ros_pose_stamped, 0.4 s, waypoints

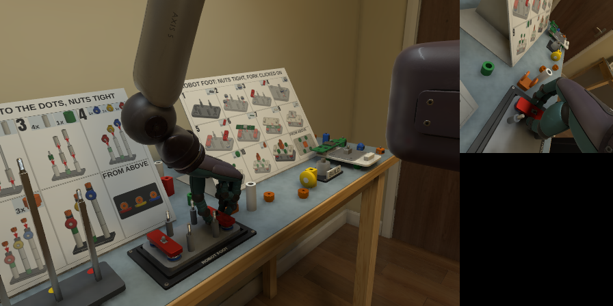R 462 71 38, -3 -1 -100, 1 -100 1, 23, tips 15 27 124, 24 65 125, 6 65 126, -10 42 56, -22 42 51. Base. Camera 54 396 329, 71 -63 -31, -68 -73 -6
pose: {position: {x: 0.4624, y: 0.0705, z: 0.0381}, orientation: {x: 1.000, y: 0.004, z: -0.015, w: 0.007}}
gripper: {position: 0.0228}
thumb: {thumb_x: 0.0151, thumb_y: 0.0274, thumb_z: 0.1243}
index: {index_x: 0.0237, index_y: 0.0652, index_z: 0.1251}
middle: {middle_x: 0.0065, middle_y: 0.0653, middle_z: 0.1256}
ring: {ring_x: -0.0102, ring_y: 0.0418, ring_z: 0.0561}
little: {little_x: -0.0219, little_y: 0.0418, little_z: 0.0509}
base: {forward: 0.0000, left: 0.0000, turn_left: 0.000}

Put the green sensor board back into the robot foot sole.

pose: {position: {x: 0.4628, y: 0.0647, z: 0.0604}, orientation: {x: 1.000, y: 0.003, z: -0.014, w: 0.006}}
gripper: {position: 0.0487}
thumb: {thumb_x: 0.0151, thumb_y: 0.0144, thumb_z: 0.1243}
index: {index_x: 0.0237, index_y: 0.0776, index_z: 0.1252}
middle: {middle_x: 0.0065, middle_y: 0.0793, middle_z: 0.1256}
ring: {ring_x: -0.0102, ring_y: 0.0387, ring_z: 0.0616}
little: {little_x: -0.0210, little_y: 0.0395, little_z: 0.0574}
base: {forward: -0.0001, left: 0.0002, turn_left: 0.000}
